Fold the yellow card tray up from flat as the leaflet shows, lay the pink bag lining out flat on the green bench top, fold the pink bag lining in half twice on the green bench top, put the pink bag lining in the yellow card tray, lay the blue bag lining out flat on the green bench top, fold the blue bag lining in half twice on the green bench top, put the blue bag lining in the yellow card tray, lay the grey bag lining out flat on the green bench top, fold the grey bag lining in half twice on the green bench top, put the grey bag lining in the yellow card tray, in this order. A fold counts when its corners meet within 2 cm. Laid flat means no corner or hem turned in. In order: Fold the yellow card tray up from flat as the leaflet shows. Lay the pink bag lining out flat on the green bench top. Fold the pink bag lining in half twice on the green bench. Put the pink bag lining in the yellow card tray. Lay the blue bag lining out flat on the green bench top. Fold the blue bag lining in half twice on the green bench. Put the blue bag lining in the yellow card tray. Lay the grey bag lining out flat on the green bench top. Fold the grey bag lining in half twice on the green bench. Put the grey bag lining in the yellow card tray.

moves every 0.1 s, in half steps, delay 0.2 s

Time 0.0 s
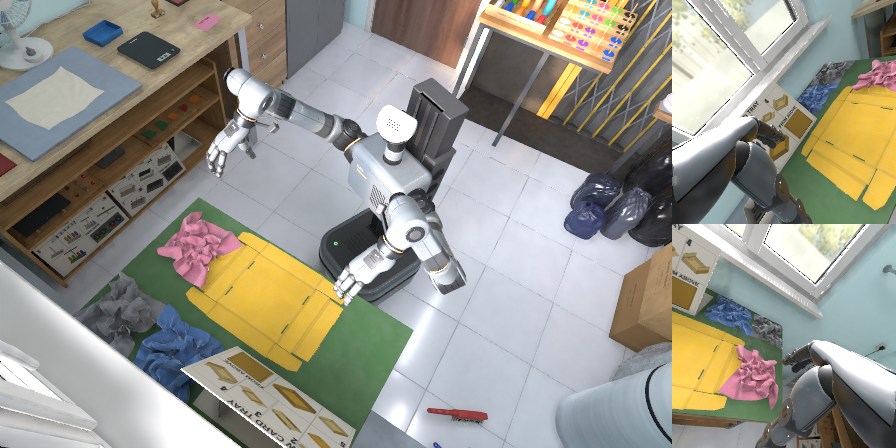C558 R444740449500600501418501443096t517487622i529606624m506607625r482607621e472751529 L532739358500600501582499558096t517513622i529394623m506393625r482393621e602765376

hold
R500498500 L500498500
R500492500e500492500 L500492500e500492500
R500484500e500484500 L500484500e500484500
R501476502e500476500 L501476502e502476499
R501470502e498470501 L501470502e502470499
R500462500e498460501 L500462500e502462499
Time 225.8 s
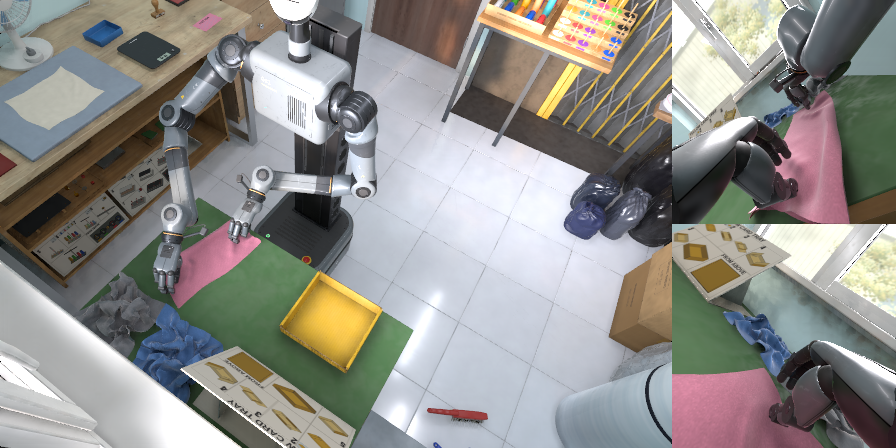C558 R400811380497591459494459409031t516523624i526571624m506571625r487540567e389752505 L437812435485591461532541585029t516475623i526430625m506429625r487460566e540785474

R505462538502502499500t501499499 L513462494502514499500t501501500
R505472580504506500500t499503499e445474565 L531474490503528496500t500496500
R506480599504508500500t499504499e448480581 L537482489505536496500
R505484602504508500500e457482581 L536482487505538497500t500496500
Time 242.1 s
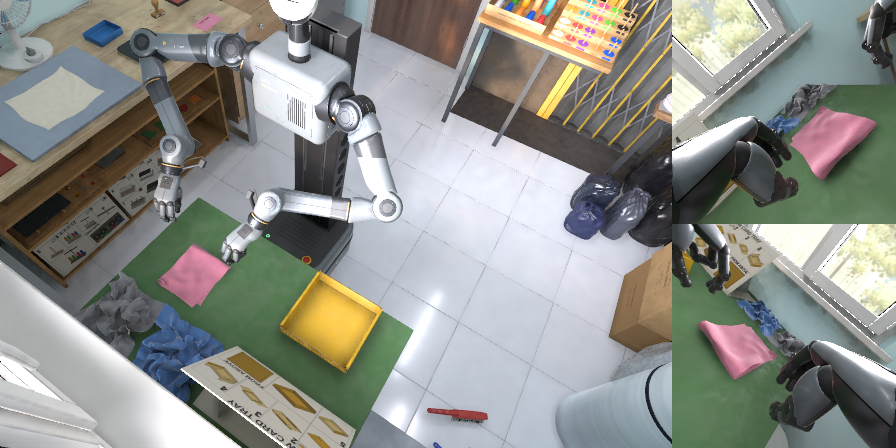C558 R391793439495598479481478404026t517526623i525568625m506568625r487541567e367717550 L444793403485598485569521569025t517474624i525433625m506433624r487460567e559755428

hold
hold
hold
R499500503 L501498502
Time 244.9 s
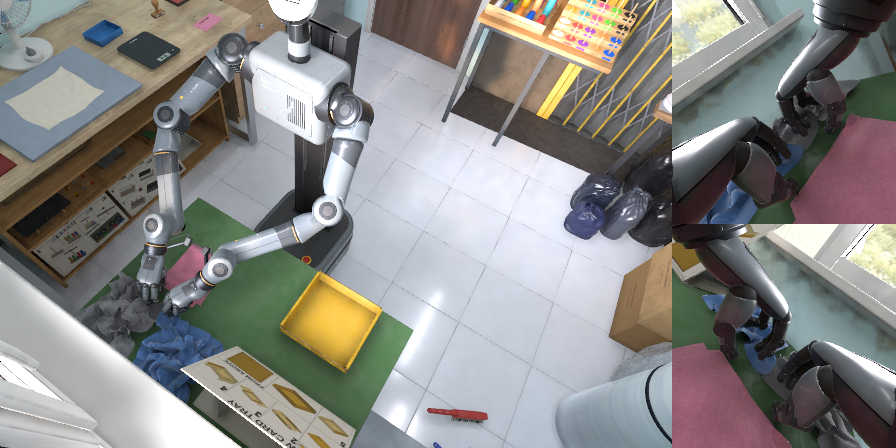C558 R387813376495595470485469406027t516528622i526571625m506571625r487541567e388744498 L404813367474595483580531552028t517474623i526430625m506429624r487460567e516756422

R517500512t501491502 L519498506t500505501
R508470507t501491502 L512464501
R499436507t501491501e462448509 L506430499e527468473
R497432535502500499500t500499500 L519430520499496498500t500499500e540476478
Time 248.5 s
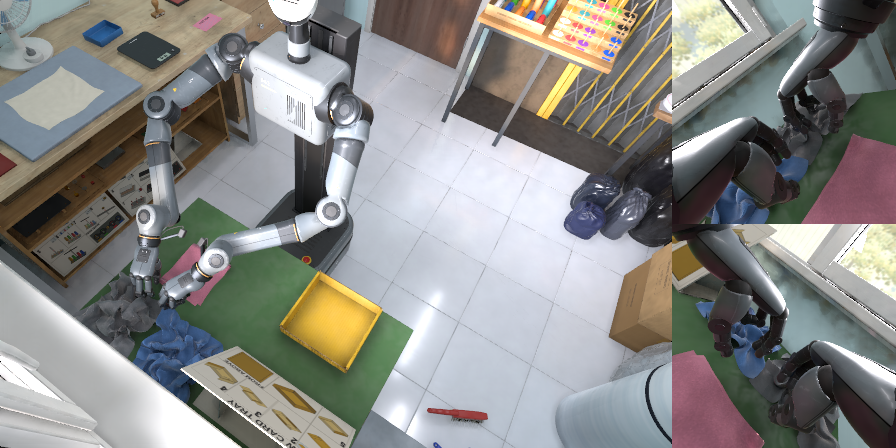C558 R384807376495596471485470406032t517523624i526571625m506571625r487541567e385738498 L401808368475595484580530552032t517477624i526430625m506429624r487460567e515753420

R511522517 L511522513
R518508518 L516504514
R520506513 L520504508
R521506507t501495501 L521504501
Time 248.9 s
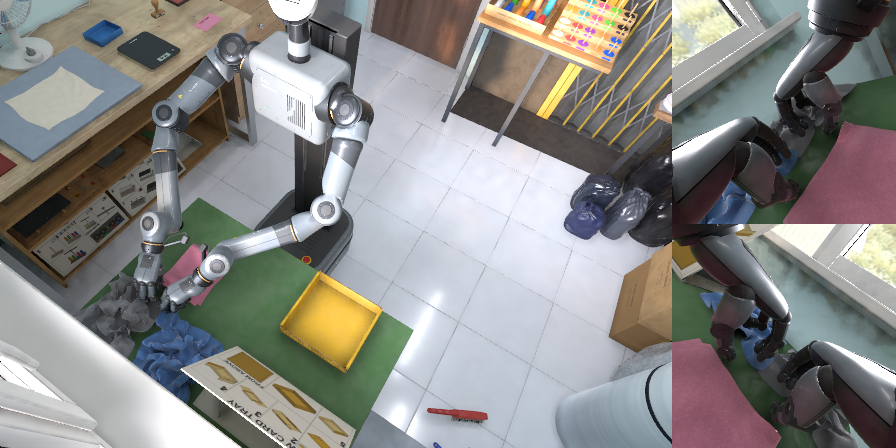C558 R385812378495595470485469406028t516526623i526571625m506571625r487541567e387744499 L402813370474595483580531552030t517476624i526430625m506429624r487460567e515756423

R522506505 L521502497
R522506505t501494501 L521502497t499503500
R522506505t501493501 L520502499t499503500
R521506507 L518500500t499503500
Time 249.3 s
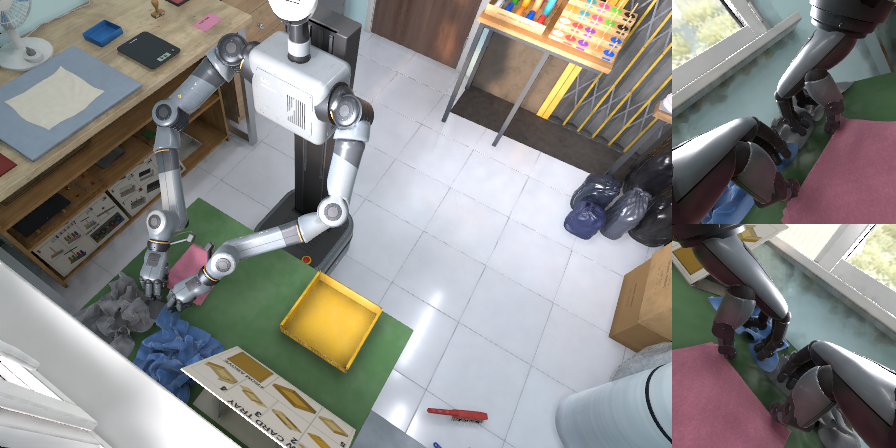C558 R389812379495595470485469406029t516526623i526571625m506571625r487541567e387745501 L406813370474595483580531552030t517475624i526430625m506429624r487460567e520757423

R519504511t502493501 L513498505t499504500
R511482513e481484511 L512476505
R500442513t502493501e464454513 L508436503t500501500
R495424531502500499500t500499500e450442531 L517424516502496499500t500499500
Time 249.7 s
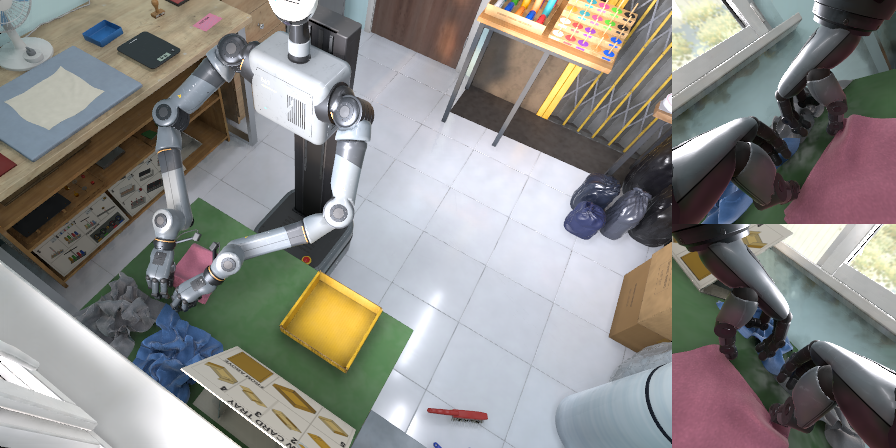C558 R393811380495595470485470406033t518521624i526571625m506571625r487541567e385745502 L409811371475595483580531552033t517479623i526430625m506429624r487460567e524757422

R497446571504500500500t499503500e445454560 L540446541503492496500t500498500
R496474602506502499500e447468584 L558472559502490495500
R496482611506502499500t499503500e454470589 L562482563503490496500
R497486608506502499500e462470587 L561486561505490496500e563502511
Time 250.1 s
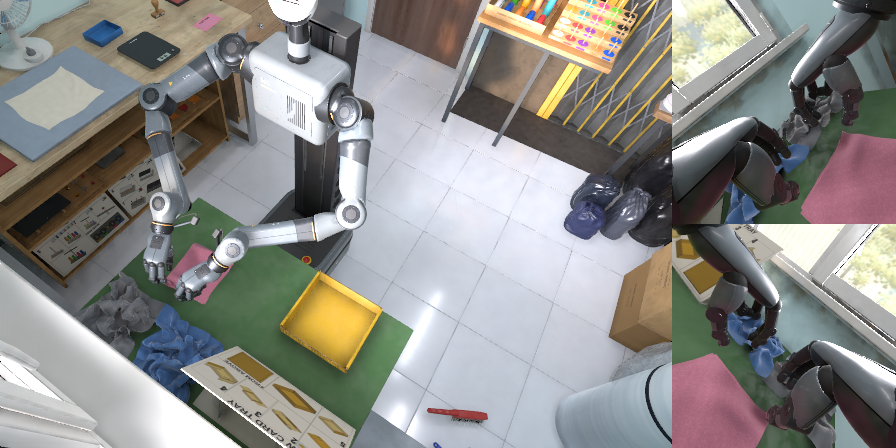C558 R392800393495596472484471405033t517521624i526571625m506571625r487541567e374735514 L417800377477596483578529556032t517478623i526430625m506429624r487460567e535755420

R498488606506502499500e470468586 L563488561505490496500e559498511
R498486606506502499500 L565488560504490494500
R499486607507502496500 L565488560504488494500
R501486606507500496500 L564486562505488496500
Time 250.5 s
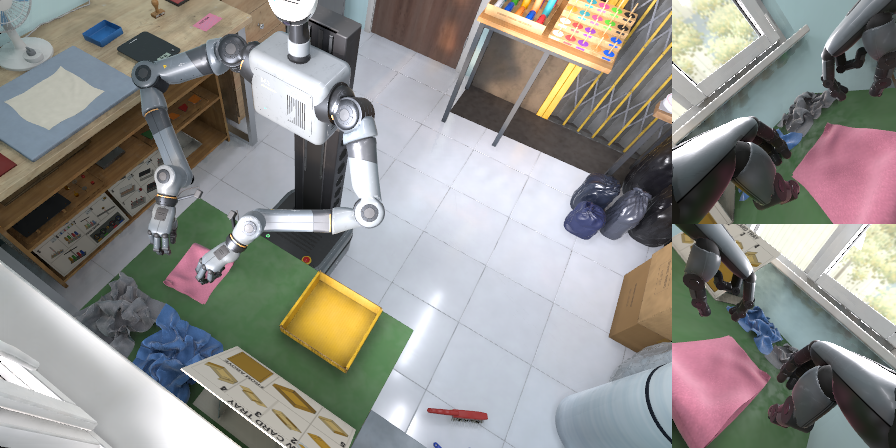C558 R391796416495597475482475405032t517522624i526571625m506571625r487541567e368729533 L431796390481597484574525563031t517477623i526430625m506429624r487460567e548755423

R499486607506500499500 L564486562505490496500
R498490583506500499500 L550490547505492496500
R500496542 L525496524
R500500509502500499500 L506502504501498497500
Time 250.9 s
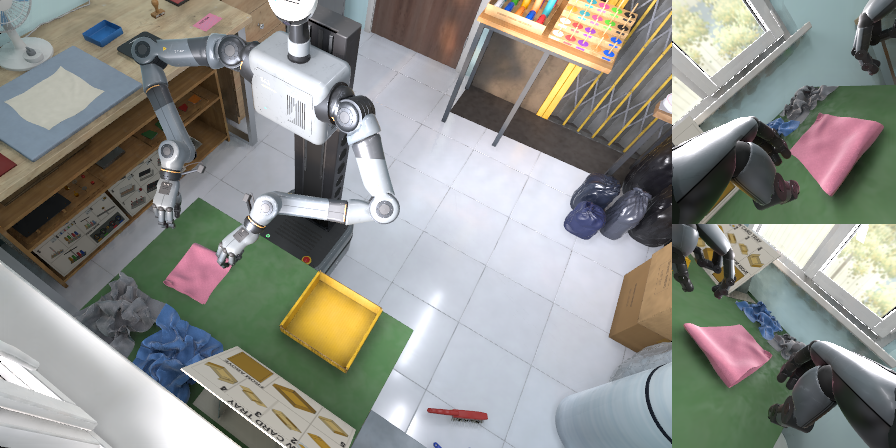C558 R391793437496598479481479404032t517522624i526571625m506571625r487541567e367721551 L443793403484598485570522569031t517477623i526430625m506429624r487460567e559756428

hold
R499502498
hold
L494500501t500503500i500497500m500497500
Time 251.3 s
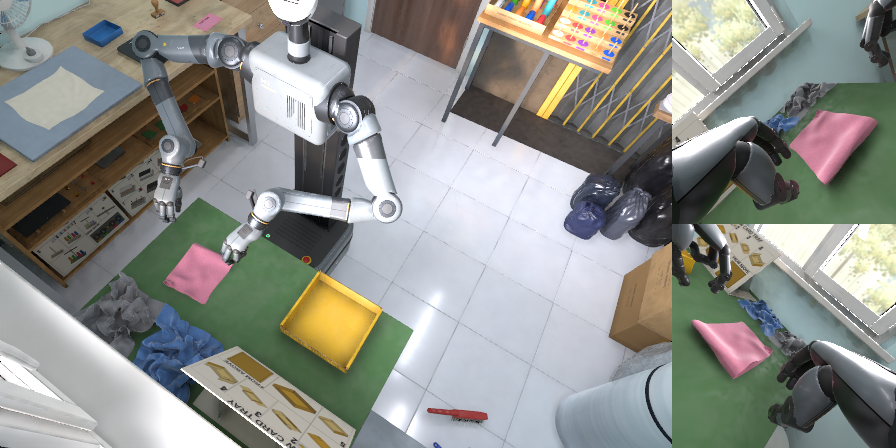C558 R391793438496598480481479404032t517522624i526571625m506571625r487541567e367720551 L444794403486598485569520569031t517477623i526430625m506429624r487460567e559756428

L459508493497494504500t500509500i501491500m500491500e457518494
L423518484492486506500t500514500i501486500m500486500e420536496
L404524482490482507500t500517500i502483500m500483500e399542502
R496500502 L402524486490482507500t500517500i502484500m500484500
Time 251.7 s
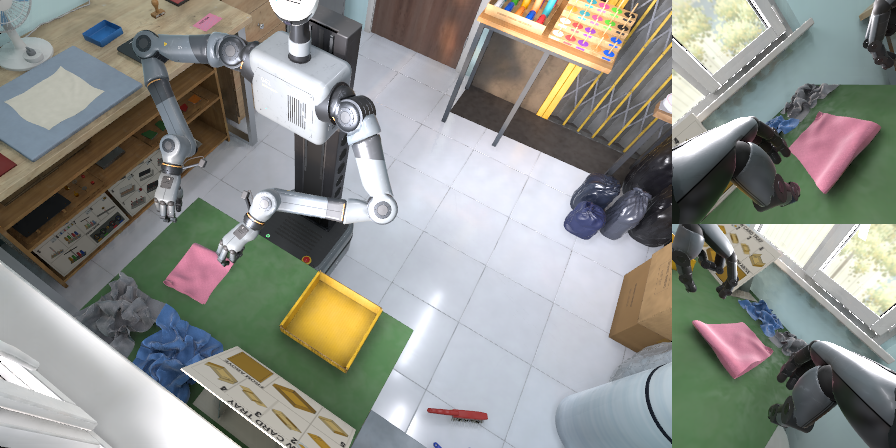C558 R391793438496598480481479404032t517522624i526571625m506571625r487541567e367720551 L436795401484597482565524572046t517484624i526422625m506422625r487460567e550760427

L402522486491482509500
L410522484491484509500
R502500499 L436534487492488506500
L465544492495494504500
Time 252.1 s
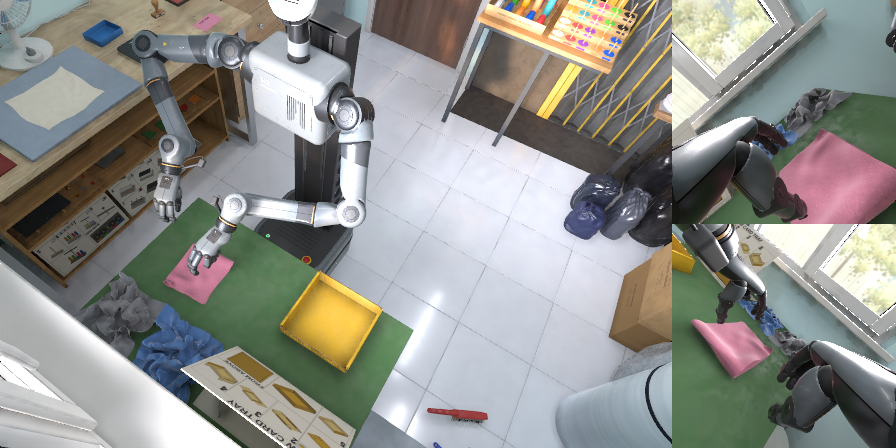C558 R391793439496598480481479404032t517522624i526571625m506571625r487541567e367720552 L413801398482595473553532578079t516501624i528406625m506406625r487460567e528766430

R502500499 L488550497e485506510
L502548504e497506508
L519528526498498501500e519512511
L535512554498500501500
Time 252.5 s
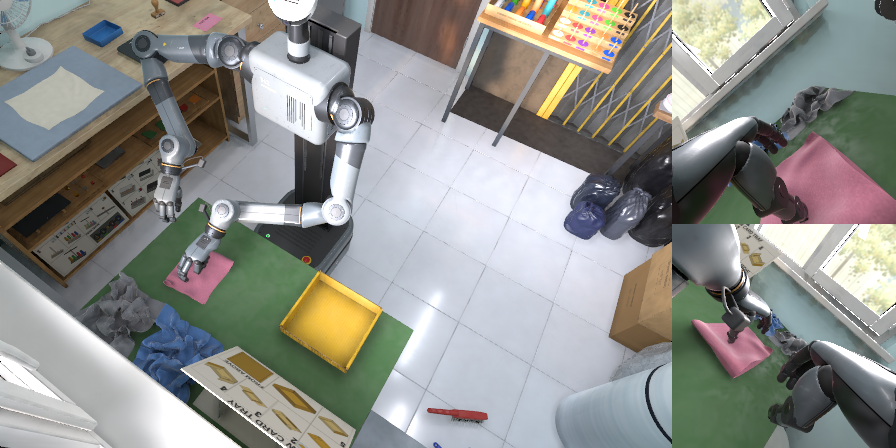C558 R391793438496598480481479404032t517522624i526571625m506571625r487541567e367720551 L411810397482594471552534579079t516501623i528406625m506406625r487460567e523767433

L546508567498500501500
L547508568
L547508568498500501500t500506499e544516523
L547508568t501507499e542512522
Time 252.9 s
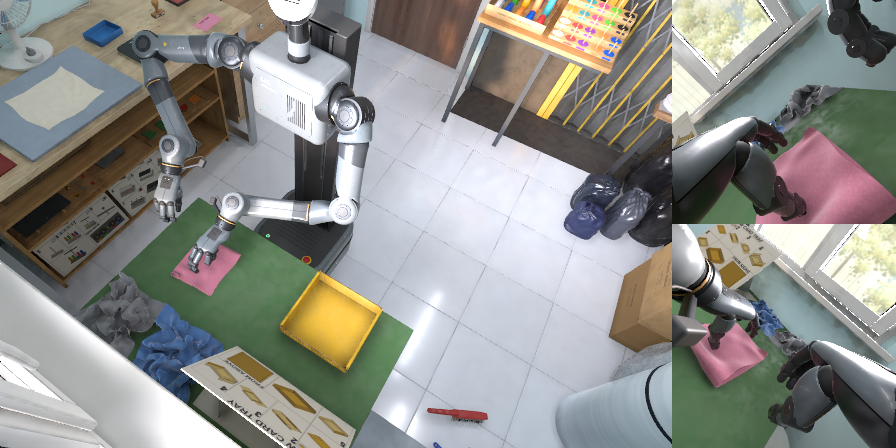C558 R391793439496598480481479404032t517522624i526571625m506571625r487541567e367720551 L419810410481594470551535578074t517496624i528406625m506406625r487460567e531771437

L547508568t501509499e541512525
L548508570498500501500t501510499e539512525
L548508570t500510499e537512526
L545504565497500499500t500510499e533510526
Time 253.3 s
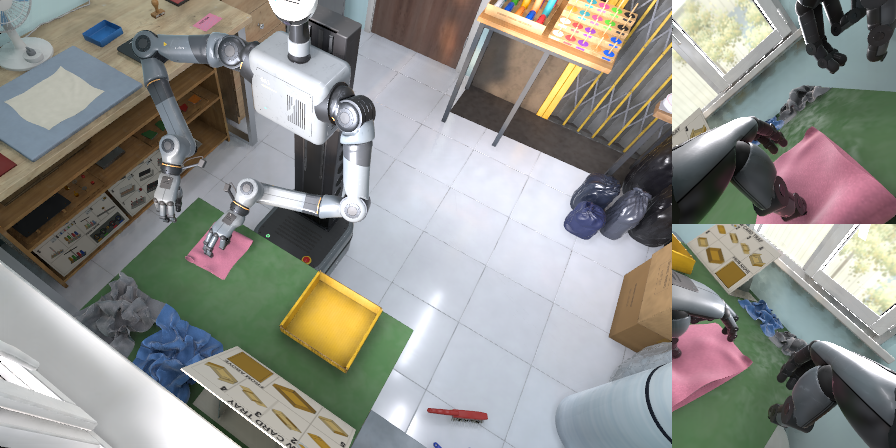C558 R391793439496598480481479404032t517522624i526571625m506571625r487541567e367720551 L428810424480593469551537578075t517497624i528406625m506406625r487460567e540774441

L529474541496500500500t500510498e520504515
L516448523491500504500e511498504
L528454544481498511500t500501500e523500511
L549486574475498517500t500495501e536504525
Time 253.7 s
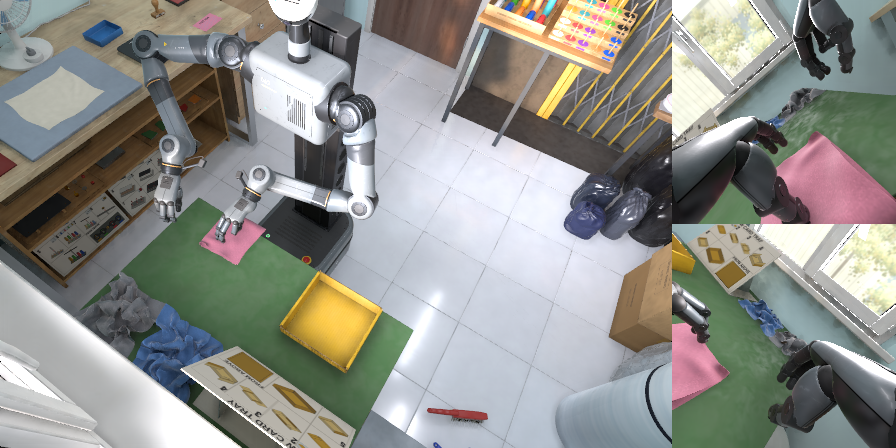C558 R391793439496598480481479404032t517522624i526571625m506571625r487541567e367720552 L434804434478592466550540576084t517507622i528406625m506406625r487460567e545775444

L547518568475500517500
L531538545479500512500t500495501
L519550531485500510500
L515554526485500510500
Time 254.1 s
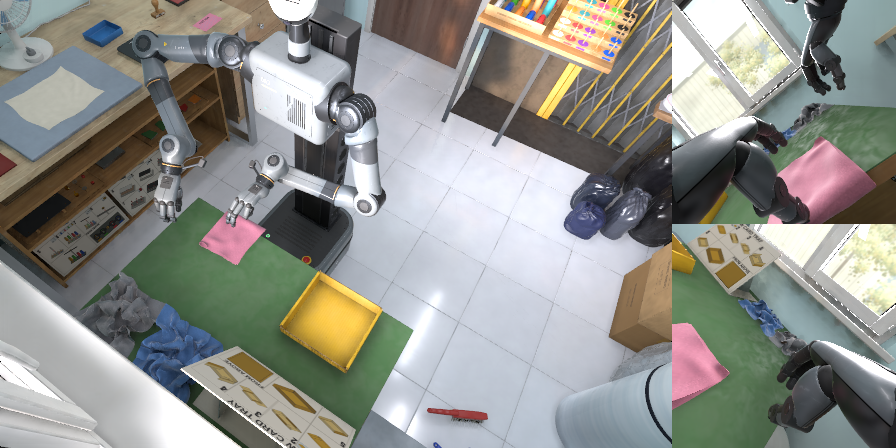C558 R391793439496598480481479404032t517522624i526571625m506571625r487541567e367720552 L443805446469581451544558568080t517502623i528406625m506406624r487460567e551776449

L509562514477500513500
L497566495475500517500
L481546469483500511500e468504489
L471516454
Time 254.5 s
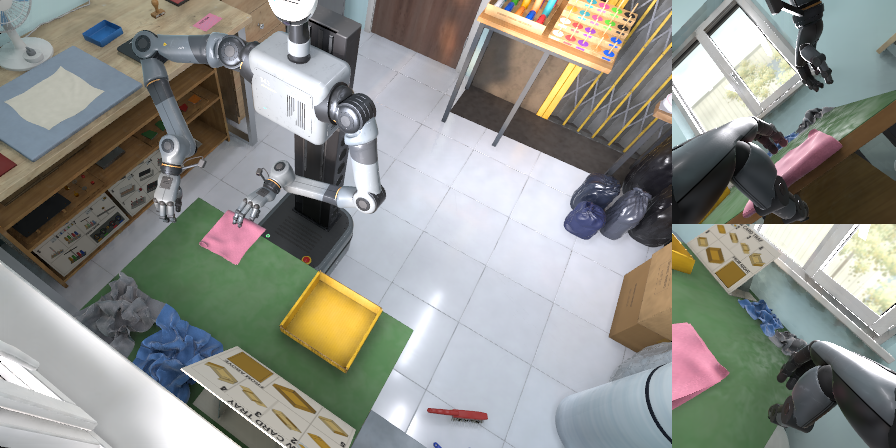C558 R391793439496598480481479404032t517522624i526571625m506571625r487541567e367720551 L444818448461569439538572558079t517501624i528406625m506406624r487460567e549778452

L479486466500502500500
L492468488
L500474500500500500500
hold
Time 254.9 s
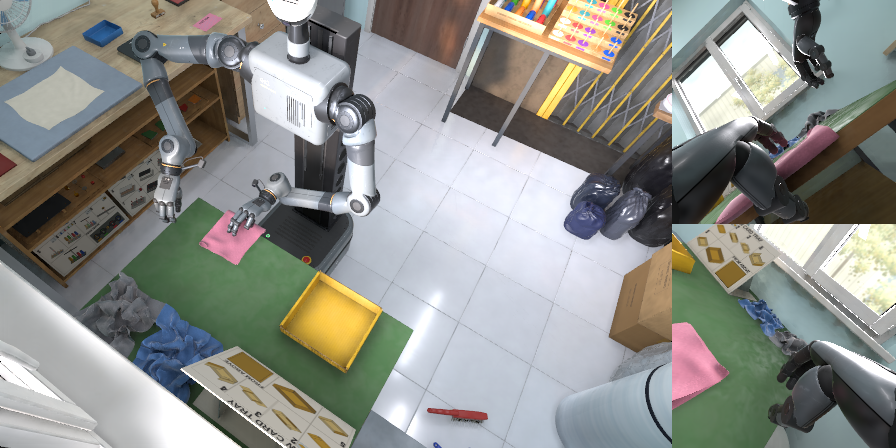C558 R391793438496598480481480404032t517522624i526571625m506571625r487541567e367720551 L440817442460567438537574556079t517501624i528406625m506406624r487460567e546777449

hold
Lt499499500
hold
L500498500t499498500
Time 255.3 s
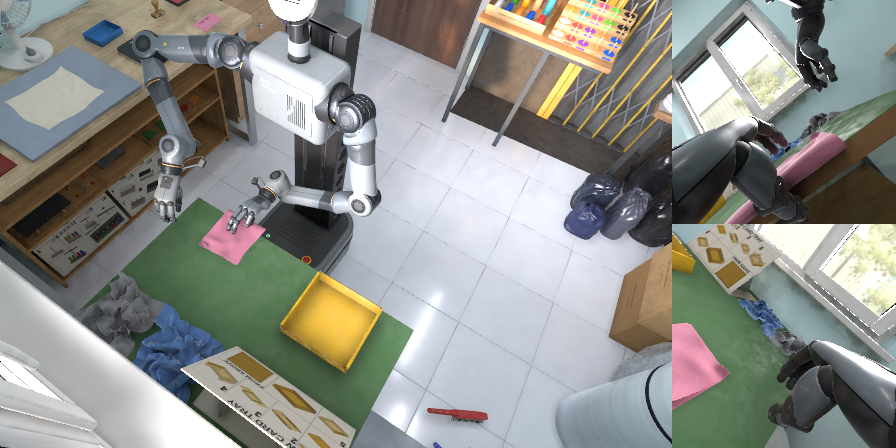C558 R391793438496598480481479404032t517522624i526571625m506571625r487541567e367720552 L440816442460567438537574556080t517502624i528406625m506406624r487460567e546777449

L501498502t500501500i499506500m500506500
L505498506t500501500i499511500m500511500
L507498510i499512500m500512500
L508498512i499512500m500512500
L509500514i499512500m500512500
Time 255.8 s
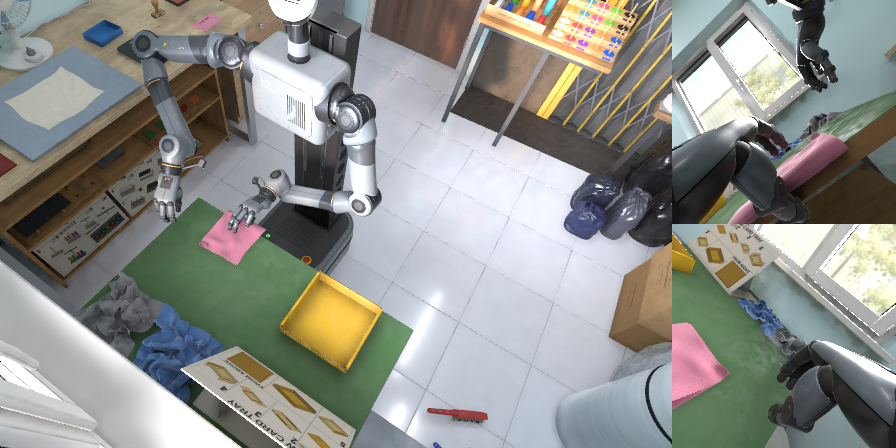C558 R391793438496598480481479404032t517522624i526571625m506571625r487541567e367720552 L440815443460567438537574556072t516503624i527415625m506415625r487460567e547777449

L509500514i499512500m500512500
L508498512i499512500m500512500
L508498512i499512500m500512500
L506498508m500509500
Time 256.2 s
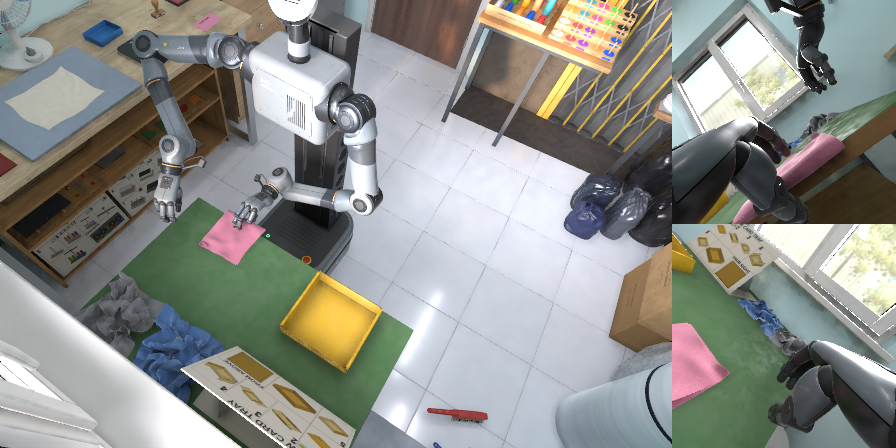C558 R391793439496598480481479404032t517522624i526571625m506571625r487541567e367720552 L442815445460567438537574556057t516503624i526430625m506429625r487460567e548777450

L503500505t500492501i500501499m500501499
L501500502t500498500i500503500m500502500
Lt500494500i500504500m500504500
Lt500491499i500504500m500504500
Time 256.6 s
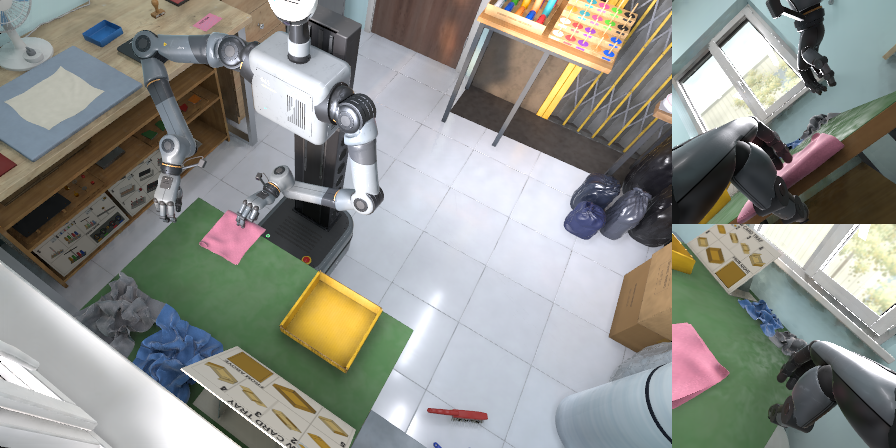C558 R391793439496598480481479404032t517522624i526571625m506571625r487541567e367720551 L443815447460567438537574556046t517499624i525437625m506436624r487460567e549777451

Lt500490500m500503500
Lt500489500i500501500
Lt500487500m500501500
Lt500485500
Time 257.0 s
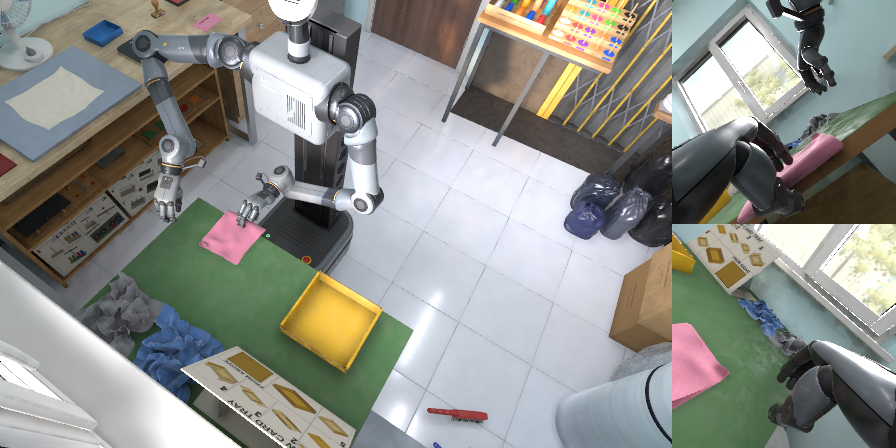C558 R391793439496598480481479404032t517522624i526571625m506571625r487541567e367720552 L443815447460567438537574556033t517490624i525440624m506440625r487460567e549777451

L499500498t500485500
Lt500486500
Lt501495499i500504499m500503499
Lt501490497i499509498m500508498r500500498
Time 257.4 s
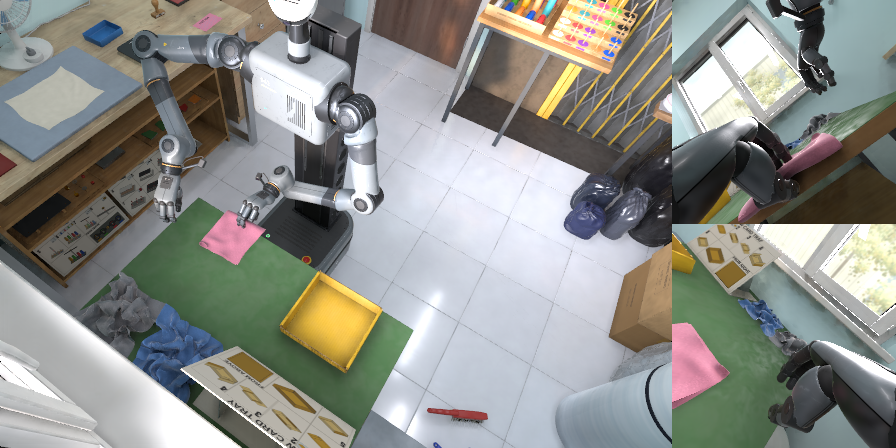C558 R391793439496598480481479404032t517522624i526571625m506571625r487541567e367720552 L443815446460567438537574556016t517473624i525441625m506441624r487460567e549777451

Lt501494498i499507499m500507499r500500497
Lt500495499
Lr500500498
Lt500495499i500504499m500505498r500499498
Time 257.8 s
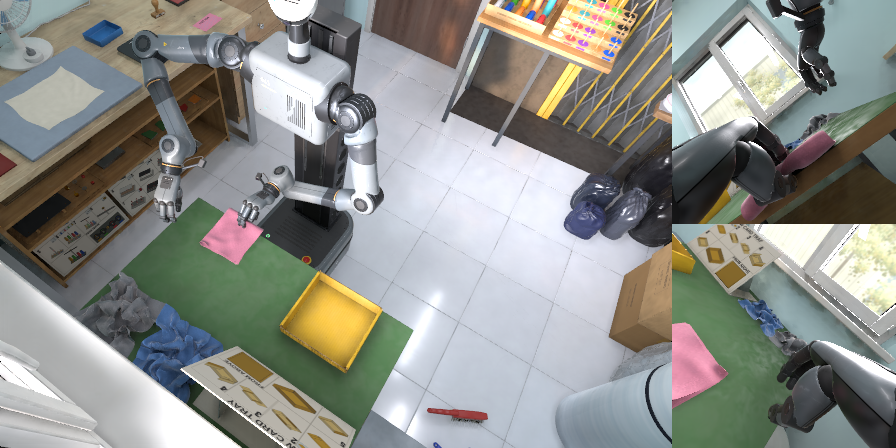C558 R391793439496598480481479404032t517522624i526571625m506571625r487541567e367720552 L443815447460567438537574556009t517470623i524445625m506444625r487460564e549777451

Li500505499
hold
Lt500494499
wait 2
L496474491509500496500t500493498i500505498m500505498
L490444480517500489500e509488482
L483424461523500484500e507484472
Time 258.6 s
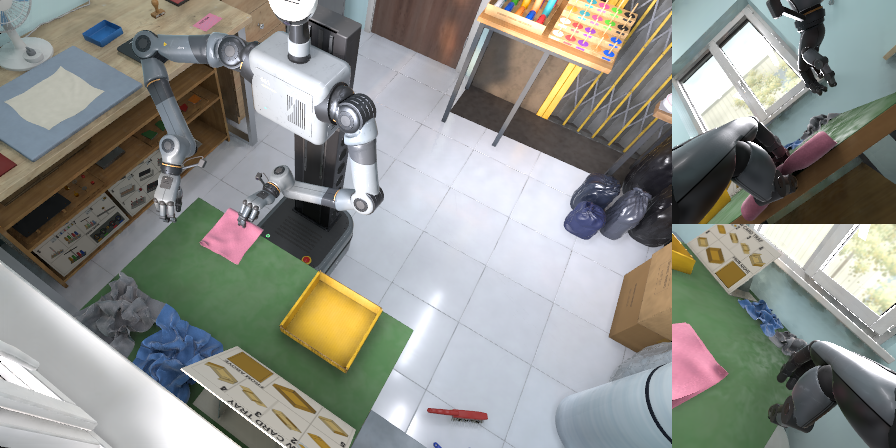C558 R391793439496598480481479404032t517522624i526571625m506571625r487541567e367720552 L443814446460568438537574556009t517471623i524446625m506445625r487459562e549777450

L480414445527500482500t501495499m500503499e501484470
L479408434529500482500t501494499i500502499m500503499e491486469
L479408434527500482500t501493499i500503499r500500499e477486467
L480410432527500482500t500492498i500504499m500504499e463486465
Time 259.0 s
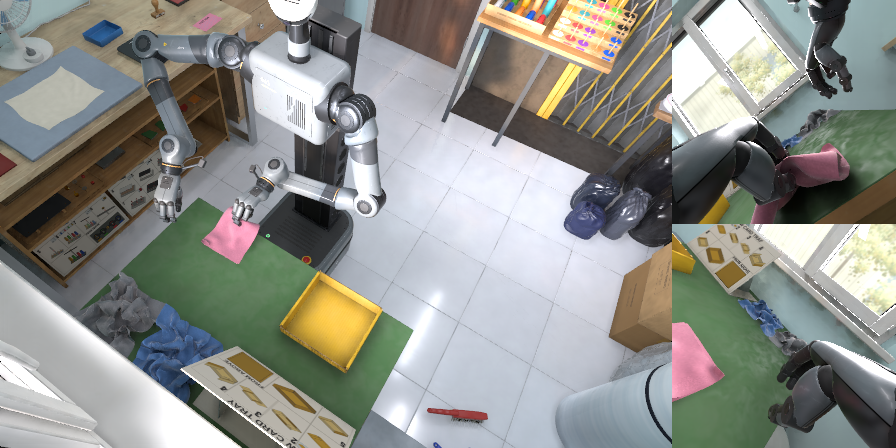C558 R391793439496598480481479404032t517522624i526571625m506571625r487541567e367720552 L439798437469582452545557569002t517467623i524449624m506448623r487459562e549773444

L482412431527500482500t500491498i500505499m500505499r500500498e455484462
L495420425525500483500t501490497i499506498m500505498
L509430418522500485500t501488497i499507498m500506498r500499498
L529446413516500488500t501486496i499508498m500506497
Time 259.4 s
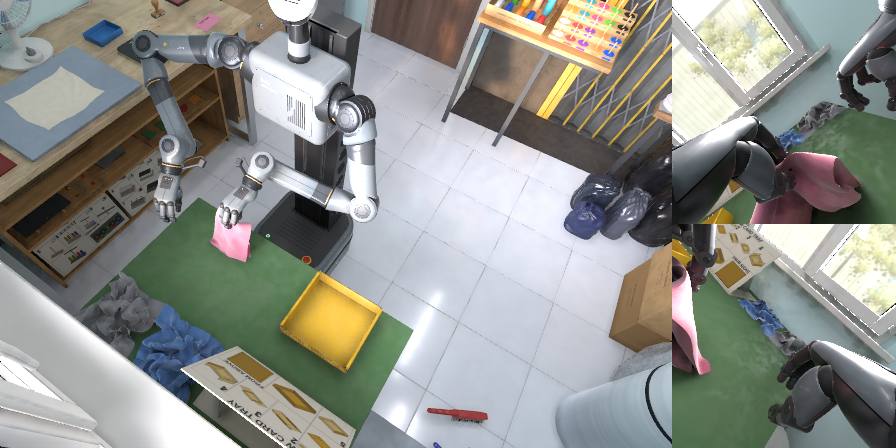C558 R391793439496598480481479404032t517522624i526571625m506571625r487541567e367720552 L436780423480593470551536578001t517467623i524449624m506450624r487459561e542770436

L542460408512500492500t501485495i499508497m500507496
L551472408509500496500t501483494i499510496m500508496r500500499
L556480408505502497500t502482494m500508496r500500498e552468484
L558482409505502496500t502481494i499510496m500509496
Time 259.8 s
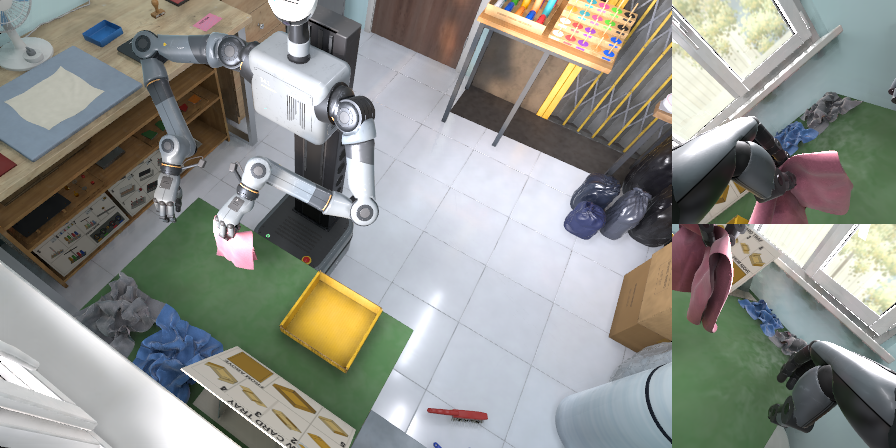C558 R391793438496598480481479404032t517522624i526571625m506571625r487541567e367720552 L442769404488598481554522581000t517467623i524451625m506450624r487458559e546764431

L558480409505500496500t502480493i499511496
L558480409505500496500r500499499
L558482409505500496500t502479493m500509495
L557480408505500497500i499511495
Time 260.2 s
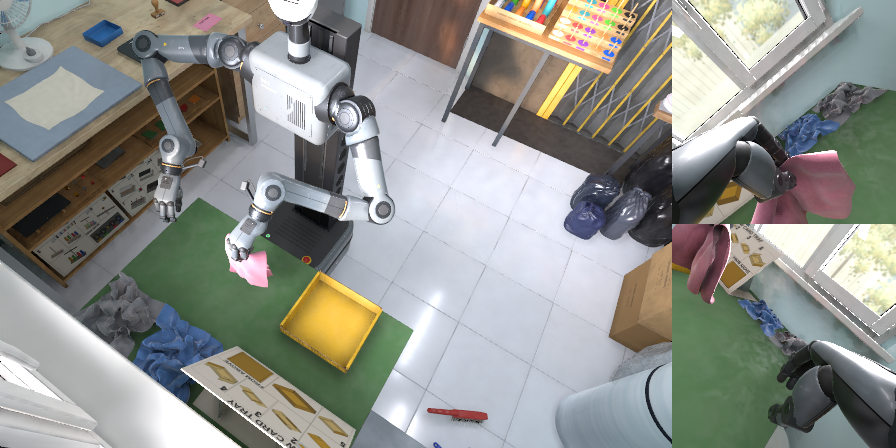C558 R391793438496598480481479404032t517522624i526571625m506571625r487541567e367720552 L455765384491599486555517582000t517467623i524451625m506451624r487458557e555758428

L557480408505500497500m500510495
R500500496 L558480409505500496500
R502498486 L561482410505500496500
R504494458500502500500e496508460 L561488415
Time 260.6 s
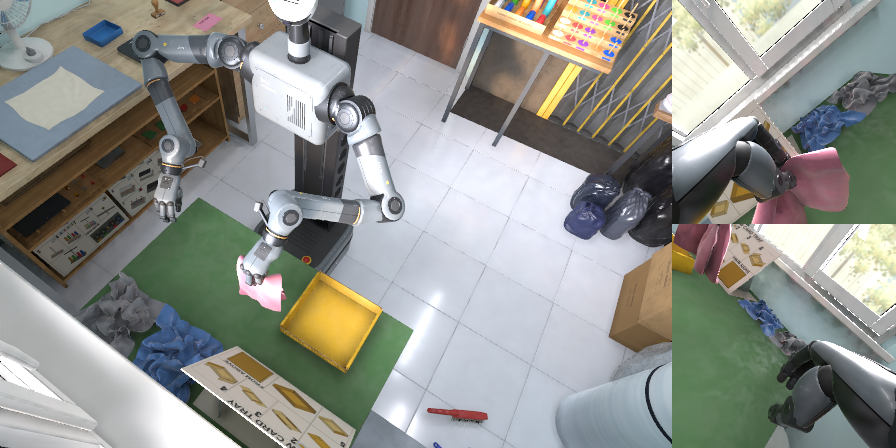C558 R391793438496598480481479404032t517522624i526571625m506571625r487541567e367720551 L467762365493599490556512582000t517467624i524451624m506451624r486457557e560752425

R507492428502504499500e496514428 L559492420502500499500
R512488405502506499500e500518409 L553496434
R513486394503506501500e506516399 L546500449
R512486392503506501500e514514395 L543502457
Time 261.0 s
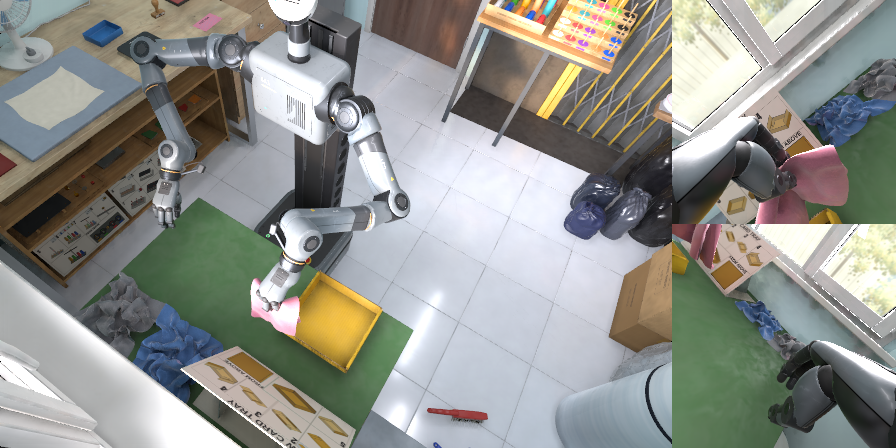C558 R392792427496598481479480404032t517522624i526571625m506571625r487541567e366723538 L480759347495600493556509582000t517467624i524451624m506451624r486457557e562747423

R512484392502506499500e521512401 L542502459
R511484395500506500500e528508402 L541502460
R511484395500506500500 L542502459
R510488411500504500500 L545506460
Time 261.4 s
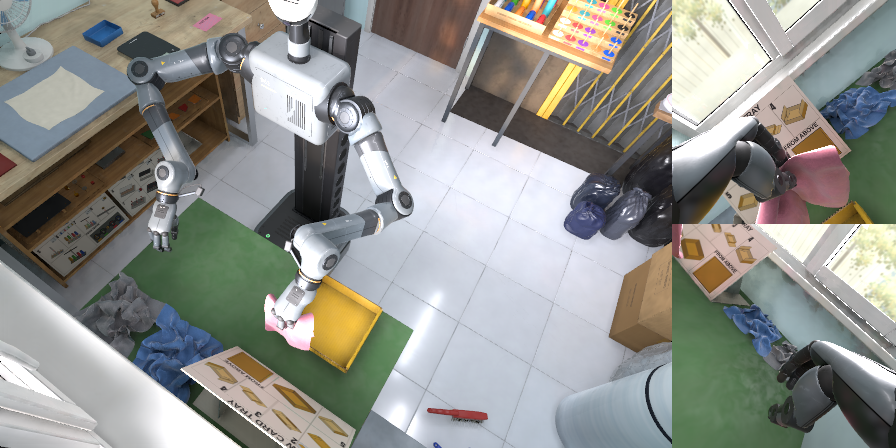C558 R395789404496598483475482405032t517522624i526571625m506571625r487541567e371725516 L489760337495600493556509582000t517467624i524451624m506451624r486457557e563744422

R508490434500504500500 L547512464498500501500
R503494465 L546524475495500503500
R497496490 L541542493491500504500
L536564520485500510500
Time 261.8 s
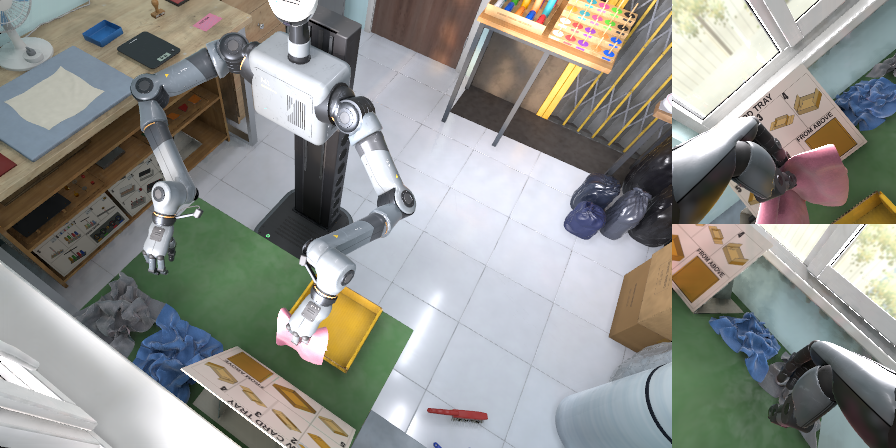C558 R397787387495599484472484405032t517522624i526571625m506571625r487541567e377725503 L499762329494600492556510582000t517467624i524451624m506451624r486457557e565744423

L535580545479500512500
R503500501 L544576568478500515500
L552562579477500516500
L554554583478500515500
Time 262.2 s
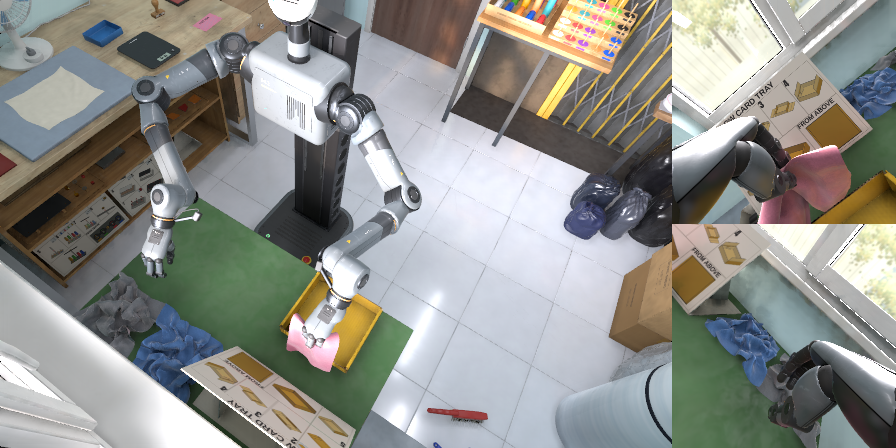C558 R396787387495599484472483405032t517522624i526571625m506571625r487541567e377726503 L507776334487597480555523580000t517467624i524451624m506451624r486457557e576754440

L551554582482502513500
L545554574488502508500
L540556565493500504500
L537558558
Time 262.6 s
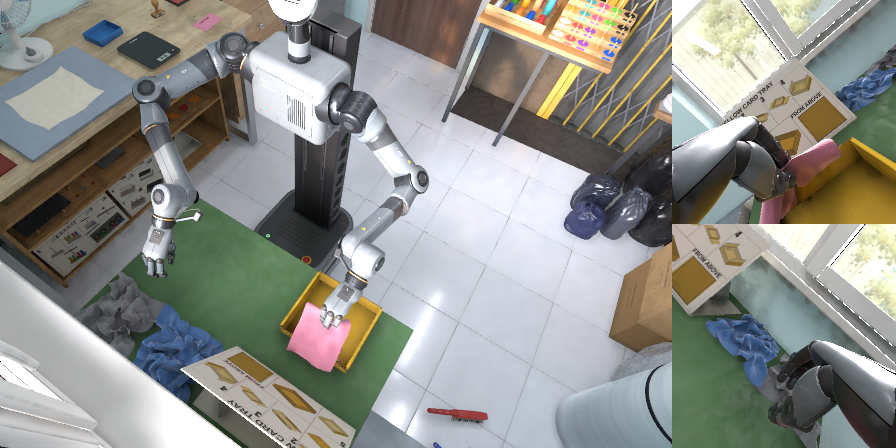C558 R396787387495599484472483405032t517522624i526571625m506571625r487541567e377726503 L518788351477591466552541575000t517467624i524451624m506451624r486457557e585761465

L532556551
L520550532505500497500
L508544516511500495500
L500526504509500496500
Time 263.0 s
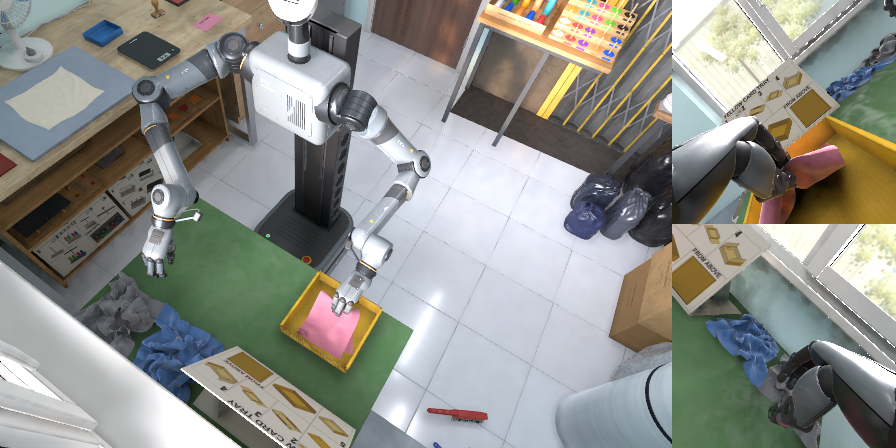C558 R396787387495599484472483405032t517522624i526571625m506571625r487541567e377726503 L526799363477591464551543575000t517467624i524451624m506451624r486457557e588761477

hold
L502500499
L503500501
hold
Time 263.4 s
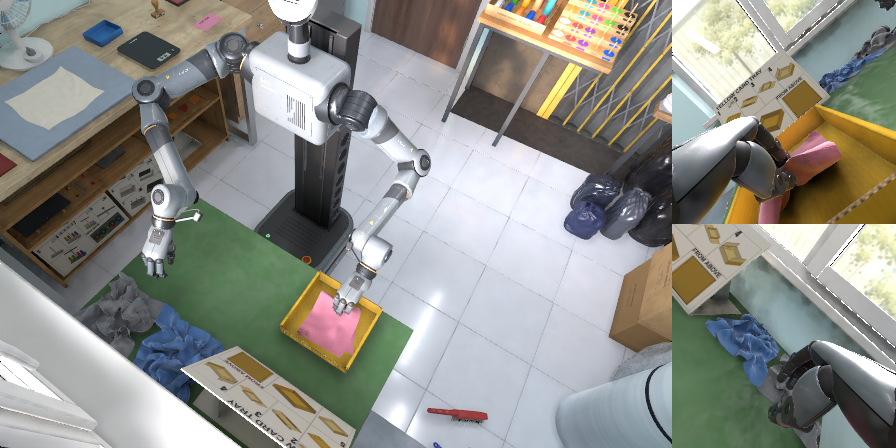C558 R396787386495599484472483406032t517522624i526571625m506571625r487541567e377726503 L526804364479593469552538576000t517467624i524451624m506451624r486457557e588761477

hold
L489466487
L481432474
L475414463504500498500
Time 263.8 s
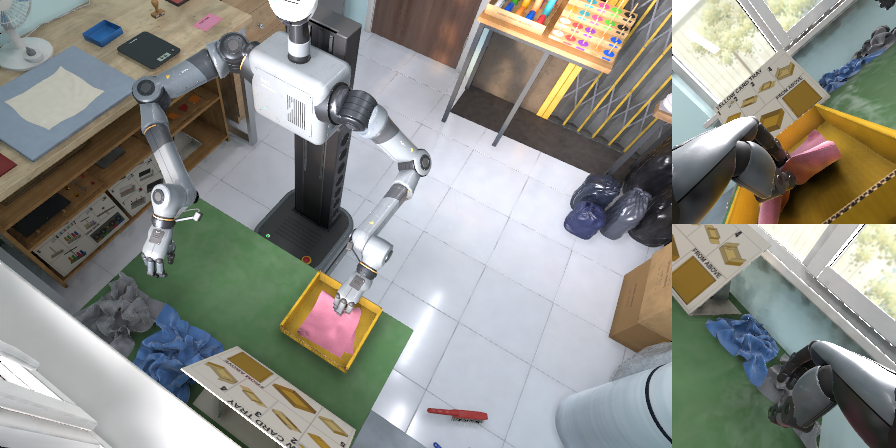C558 R396787387495599484472483406032t517522624i526571625m506571625r487541567e377726503 L526804364479593469552537577000t517467624i524451624m506451624r486457557e588761476

L474416459506500495500
L469414450510500493500
L462416445515500490500
L460416440518500487500
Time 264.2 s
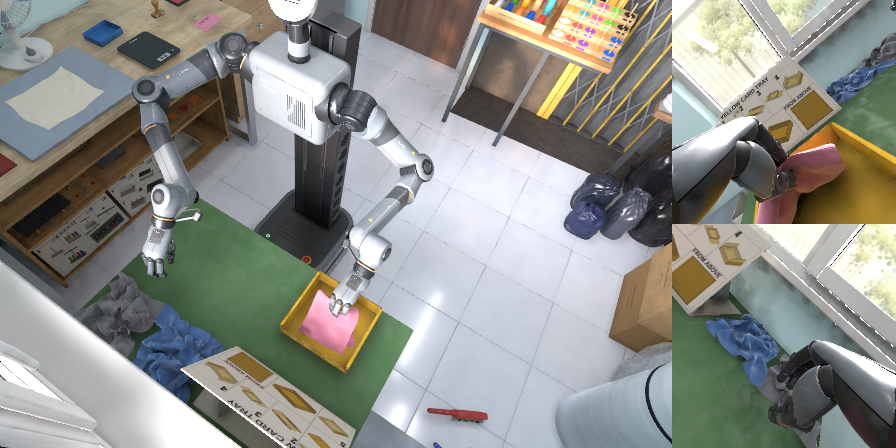C558 R396787387495599484472483406032t517522624i526571625m506571625r487541567e377726503 L521786356481594472553534578000t517467624i524451624m506451624r486457557e588756462

L458420436518500487500
L453434427516500488500
L449450418515500490500
L445460411514500491500
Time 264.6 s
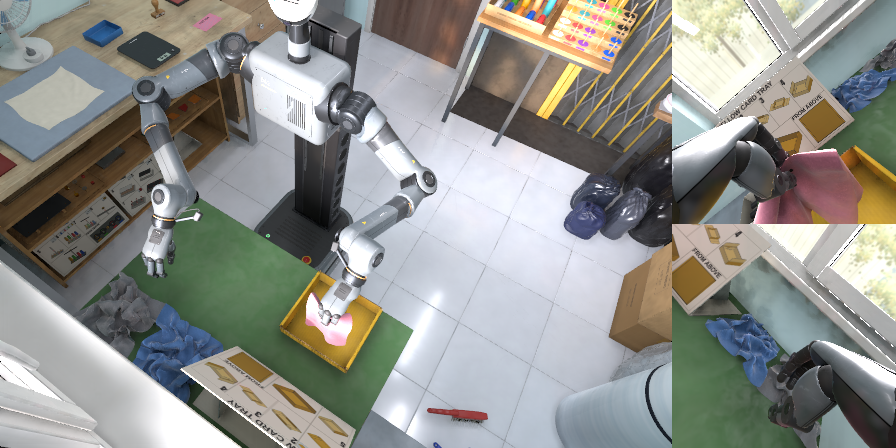C558 R396787387495599484472483406032t517522624i526571625m506571625r487541567e377726503 L512769342489598484556519581000t517467624i524451624m506451624r486457557e581745437

L448472416510500493500
R500500500 L464484449505500496500
L485494483
hold
